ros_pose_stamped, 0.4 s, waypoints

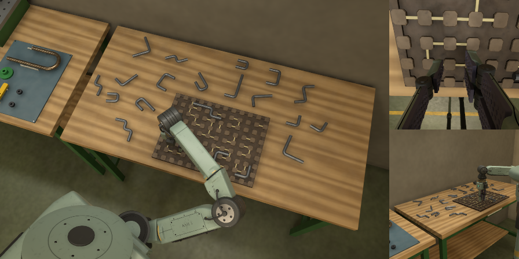R 590 125 69, 0 0 -100, 38 -92 1, 29. Base. Camera 295 -263 1332, 29 27 -92, 63 -78 -3
pose: {position: {x: 0.5898, y: 0.1248, z: 0.0695}, orientation: {x: 0.981, y: 0.195, z: 0.002, w: 0.002}}
gripper: {position: 0.0293}
base: {forward: 0.0000, left: 0.0000, turn_left: 0.000}

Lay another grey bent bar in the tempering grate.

pose: {position: {x: 0.5281, y: 0.2759, z: 0.0686}, orientation: {x: 0.977, y: 0.211, z: 0.000, w: -0.001}}
